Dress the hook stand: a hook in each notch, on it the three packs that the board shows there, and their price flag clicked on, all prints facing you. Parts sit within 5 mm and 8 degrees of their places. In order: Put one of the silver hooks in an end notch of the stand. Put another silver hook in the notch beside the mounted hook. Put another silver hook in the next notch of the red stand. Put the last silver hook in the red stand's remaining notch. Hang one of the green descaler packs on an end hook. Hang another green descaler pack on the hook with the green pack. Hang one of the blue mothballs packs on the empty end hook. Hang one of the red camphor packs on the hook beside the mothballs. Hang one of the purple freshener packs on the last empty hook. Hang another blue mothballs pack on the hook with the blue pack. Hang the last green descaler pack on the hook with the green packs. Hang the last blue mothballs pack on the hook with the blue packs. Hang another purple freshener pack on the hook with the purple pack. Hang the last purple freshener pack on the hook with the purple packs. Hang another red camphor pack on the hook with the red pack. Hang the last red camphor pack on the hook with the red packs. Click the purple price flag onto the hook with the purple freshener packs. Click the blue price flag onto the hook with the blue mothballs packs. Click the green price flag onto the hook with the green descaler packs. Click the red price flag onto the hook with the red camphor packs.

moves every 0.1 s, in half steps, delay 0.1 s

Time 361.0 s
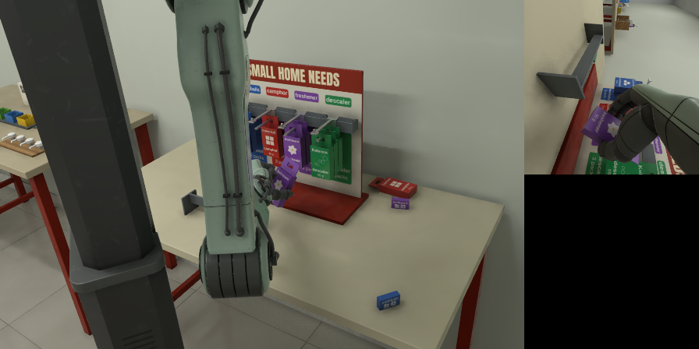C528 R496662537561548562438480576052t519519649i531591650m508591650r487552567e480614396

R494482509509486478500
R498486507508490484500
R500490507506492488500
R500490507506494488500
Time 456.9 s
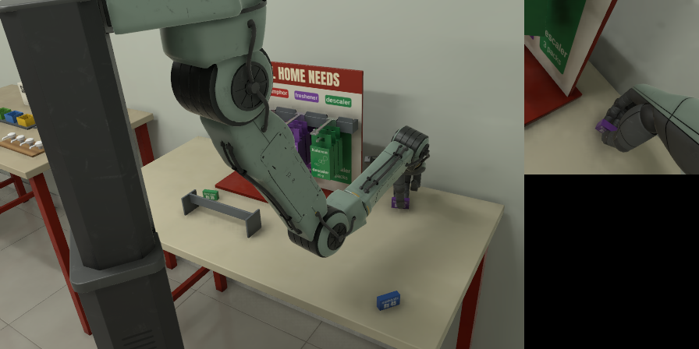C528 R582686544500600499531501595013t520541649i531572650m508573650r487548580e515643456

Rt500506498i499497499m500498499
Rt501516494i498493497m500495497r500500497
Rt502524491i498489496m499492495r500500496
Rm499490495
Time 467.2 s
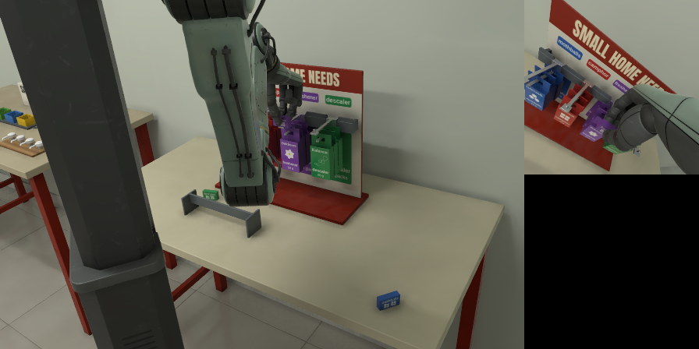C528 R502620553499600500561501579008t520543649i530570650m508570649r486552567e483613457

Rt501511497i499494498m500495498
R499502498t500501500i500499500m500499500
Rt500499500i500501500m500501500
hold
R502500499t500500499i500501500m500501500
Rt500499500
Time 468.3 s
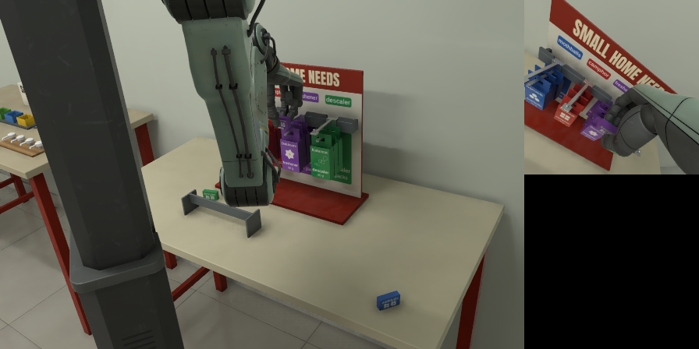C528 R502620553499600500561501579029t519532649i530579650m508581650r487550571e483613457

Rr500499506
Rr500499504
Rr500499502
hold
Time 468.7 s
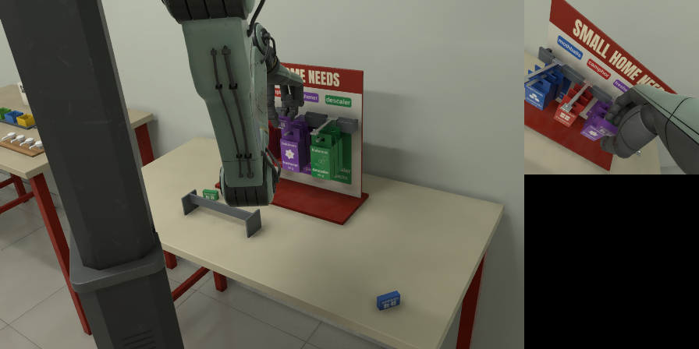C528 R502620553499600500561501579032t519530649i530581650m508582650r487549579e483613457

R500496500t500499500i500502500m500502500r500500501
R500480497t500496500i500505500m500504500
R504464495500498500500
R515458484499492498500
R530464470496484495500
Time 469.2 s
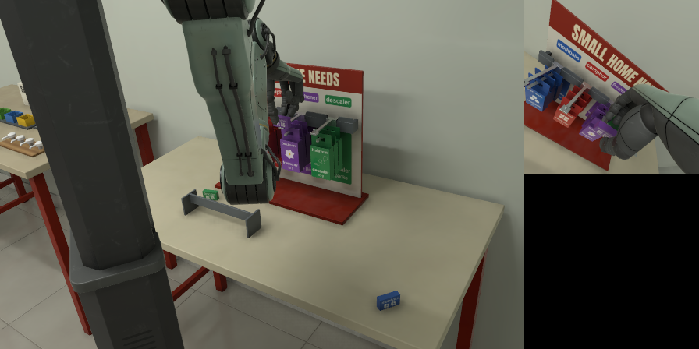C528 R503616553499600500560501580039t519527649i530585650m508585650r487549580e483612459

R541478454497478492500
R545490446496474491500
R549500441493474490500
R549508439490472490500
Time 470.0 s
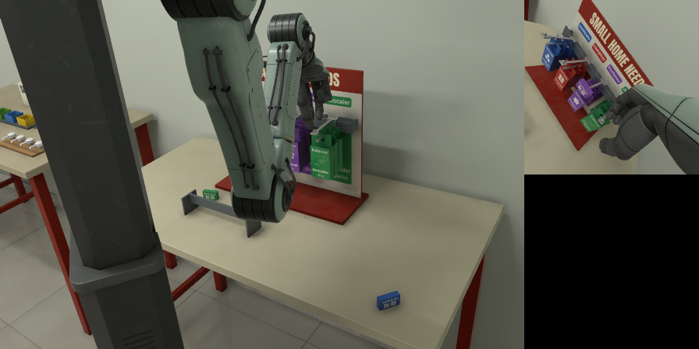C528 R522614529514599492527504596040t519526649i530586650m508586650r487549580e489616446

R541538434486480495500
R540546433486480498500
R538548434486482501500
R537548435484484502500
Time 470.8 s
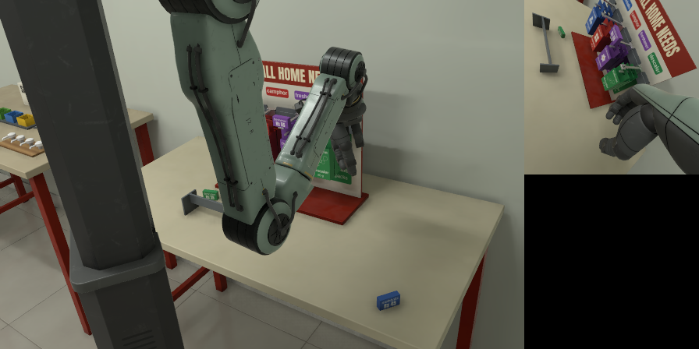C528 R539633499519596478498522597040t519526649i530586650m508586650r487549580e487619429

R524556435493486508500
R521556434496486508500
R523554430499486508500
R525554426501488512500
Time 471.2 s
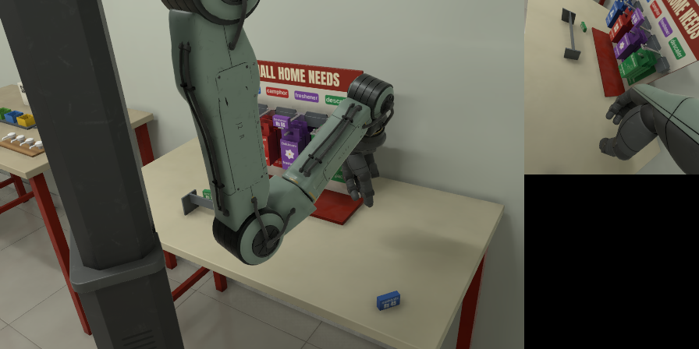C528 R545646485515596476485526595040t519526649i530586650m508586650r487549580e483619424

R525552429504488512500
R521552432506490511500
R519554431509492508500
R515554429512494509500
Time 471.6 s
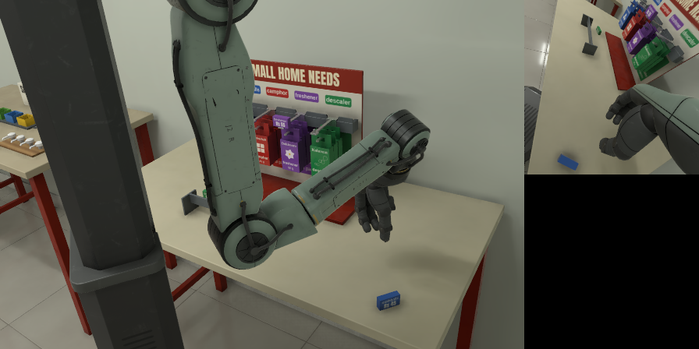C528 R550658469508598481474520594040t519526649i530586650m508586650r487549580e480619423

R512554429514498509500
R510554433517500510500
R505546446516502505500
R501532462511502502500
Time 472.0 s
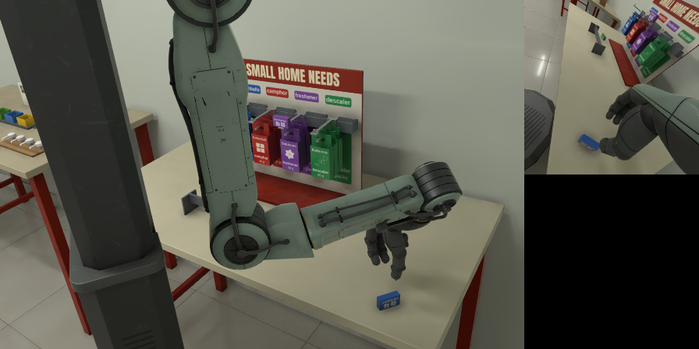C528 R552671454501600494470506595040t519526649i530586650m508586650r487549580e480619423

R498516481
hold
R500500500498500501500
hold
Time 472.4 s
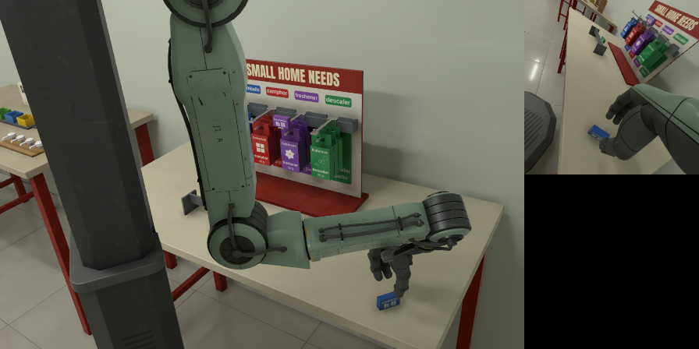C528 R552675449500600500471500596040t519526649i530586650m508586650r487549580e479619423

hold
hold
hold
hold
hold
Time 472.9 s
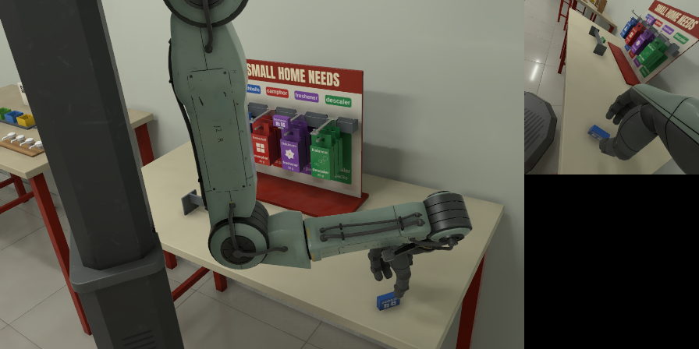C528 R552675449500600500471500596040t519526649i530586650m508586650r487549580e480619423

hold
Rt500503500i500498500m500499500
R498504501t500502500i500499500
R498510501t501507499i500497499m500498499r500500499
R498512501t500502500i500498500m500499500r500499500
R500510500500498500500t500502500
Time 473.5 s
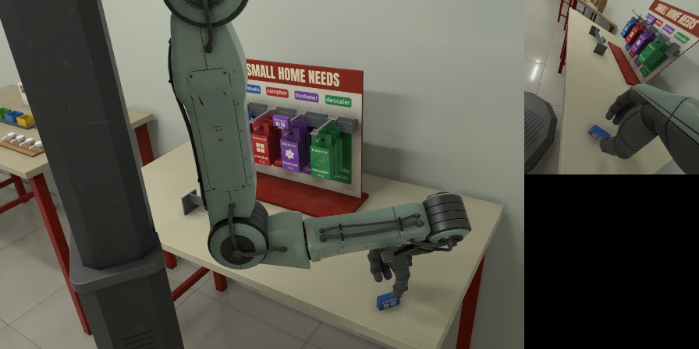C528 R551676449500600500471500596036t519530648i530584650m508584649r487549580e480619423

R500510500t501509498i500495499m500496499r500500498
R500510503t500499500i500499500m500499500r500501500
R500510503t500502500i500498500m500499500
R498510501t499495501i500501501m500500501r500500501
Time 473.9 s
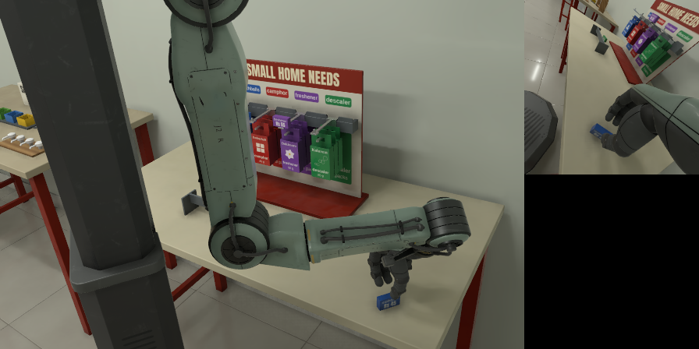C528 R551679449500600500470500595026t520536647i530580649m508582649r487548579e480619423

R497510500
R497512500500498500500
R498512501
R500510500
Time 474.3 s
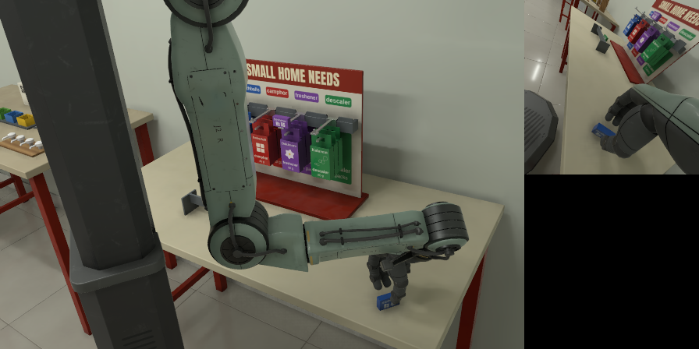C528 R551681449499600500470500595031t519531648i530581650m508582650r487549580e480619423

R500510500
R500510500
R498510501499498498500
R498510501
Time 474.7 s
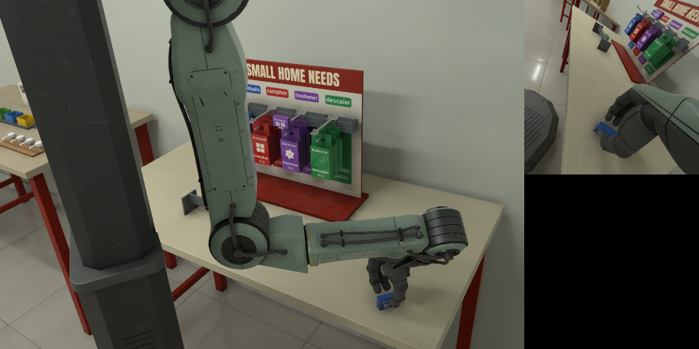C528 R551683449499600500469500595032t519531648i530581650m508582650r487549580e480619423

R500512500
R500508500
hold
hold
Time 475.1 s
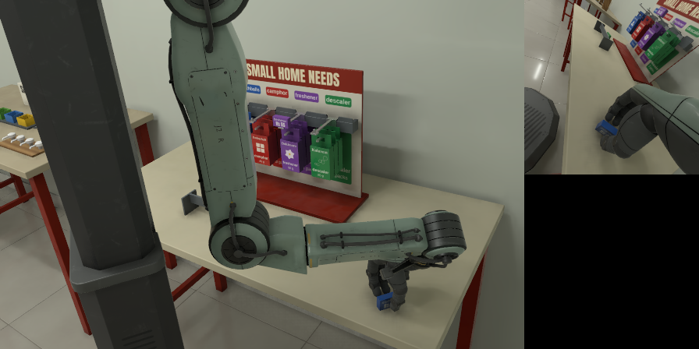C528 R551686449500600499468501595032t519531648i530581650m508582650r487549580e480619423

R500500500t500501500i500497500m500499500
Rt500505500i500494500m500495500
Ri500494499
Rt500504500i500494499m500495500
Rt500503500i500495500m500495500
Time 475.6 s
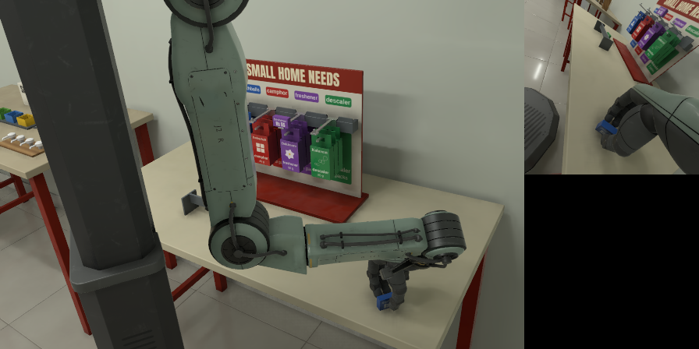C528 R551686449500600499468501595022t520535648i530575650m508577650r487549580e480619423

Rt500503500m500495500
Rt500504500i500496500m500495500
Rt500504500i500495500m500495500
Rt500504500i500495500m500495500
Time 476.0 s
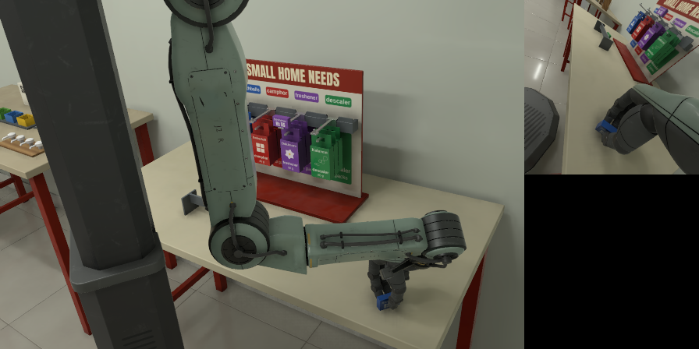C528 R551686449500600499468501595014t520538648i530571650m508572650r487549580e480619423

Rt500501500i500499500m500499500
Rt501509497i499497498m500497498r500500499
R500502500t502518494i498493497m499493496r500500496
Rt502523492i498489496m499490495
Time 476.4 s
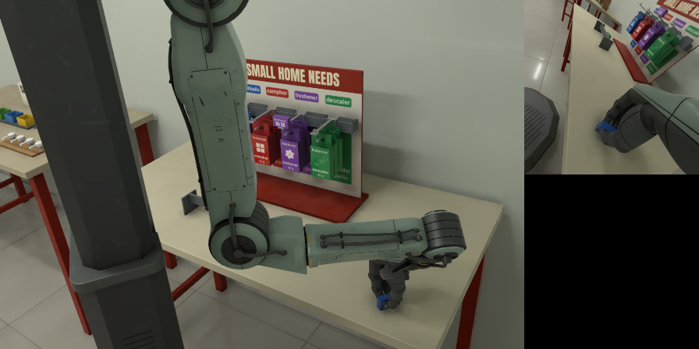C528 R551686449500600499468501595011t520539649i531569650m508570650r487549579e480619423

Rt502521493r500500496
Rt502521493i498488496r500500497
Rr500500497
Rm499490495r500501497
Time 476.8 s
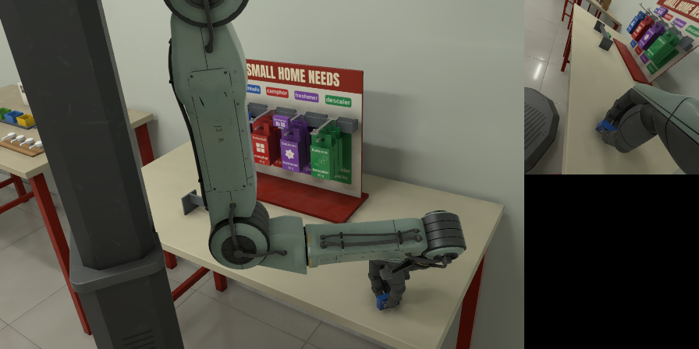C528 R551686449500600499468501595008t520541648i530569650m508569650r487549574e480619423

hold
Rr500501497
hold
Rr500501497
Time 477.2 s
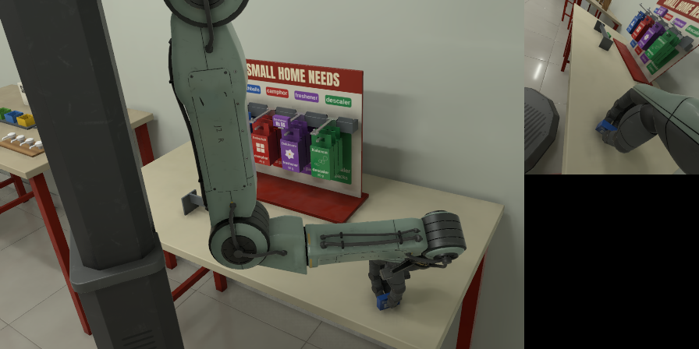C528 R551686449500600499468501595008t519541648i530568650m507569649r487550571e480619423

hold
R500498500
R500484503
R499468506
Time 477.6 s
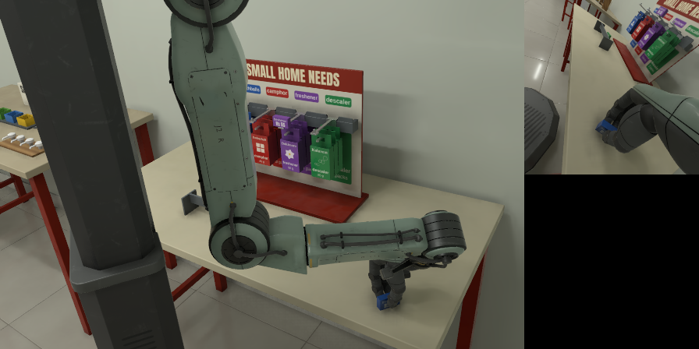C528 R551686449500600499468501595008t519541648i530569650m507569649r487551568e480619423

R491454522493498498500
R484446539488496497500
R477444552484494495500
R472446563482496493500
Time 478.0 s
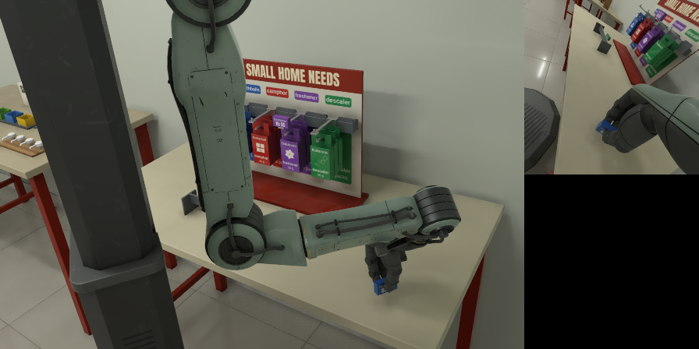C528 R549676454502600494467506594008t519541648i530569650m507569649r487551568e477619423

R469448568484498492500
R467446567488500491500
R466446568492502489500
R466446568494502489500
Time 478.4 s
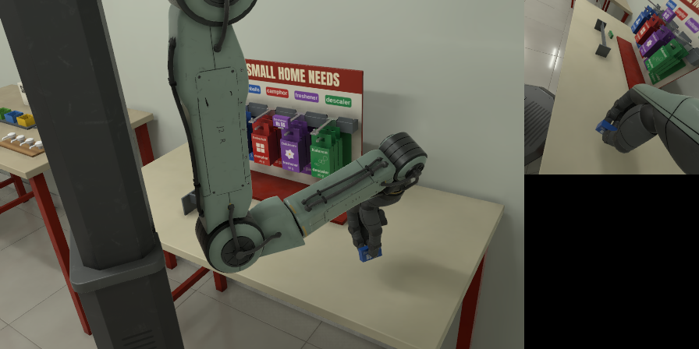C528 R543664468509598481466521592008t519541648i530569650m507569649r487551568e475619421

R466448568496504491500
R465452566498506491500
R462452563501506492500
R461452562504508492500
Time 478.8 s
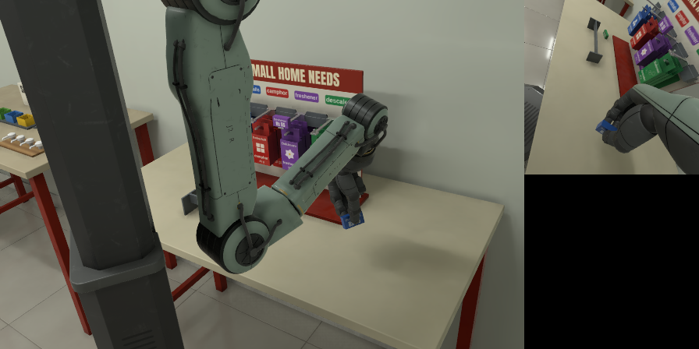C528 R535652483517596476471528591008t519541648i530569650m507569649r487551568e477619420

R460452560507510492500
R460452560508510491500
R460454560510510493500
R459456558512510496500
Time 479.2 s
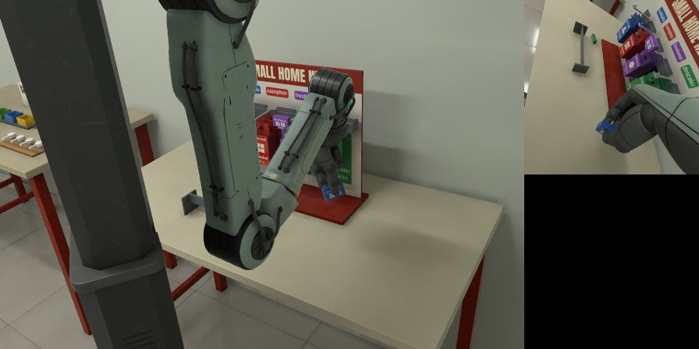C528 R527641497522595477480527594008t519541648i530569650m507569649r487551568e480619422

R456456555513510498500
R456452555513512498500
R455454556514512499500
R454458559516512501500
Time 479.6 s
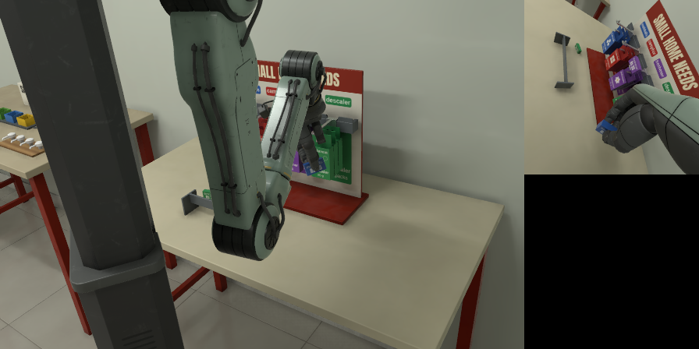C528 R517631510524596484489519598008t519541648i530569650m507569649r487551568e483619427

R455460561515514504500
R453460560515516506500t501521492i498488495m500491496r500501499
R451464559513516508500
R450466560512518509500
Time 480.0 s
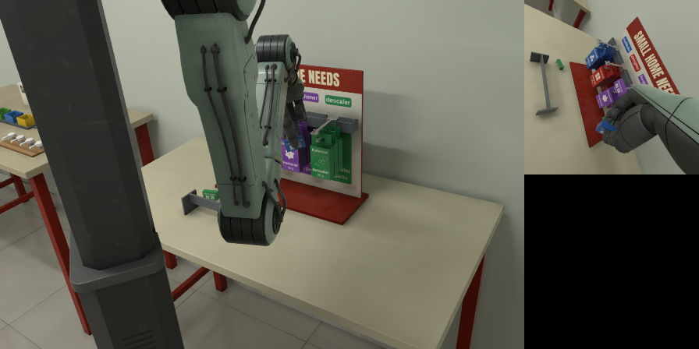C528 R507622524521598492500508600008t519541648i530568650m507569649r487551568e484618435

R449472563512520509500
R450480567509520508500
R450484570507520510500
R450486570506522511500
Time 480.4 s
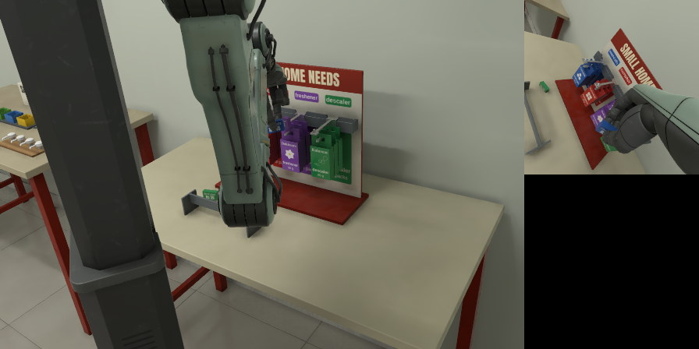C528 R495616538514599497515501599008t519541648i530568650m508569649r487552567e483616447

R450490570506524511500
R448492571506524508500
R447492572506524508500
R447492569504524509500
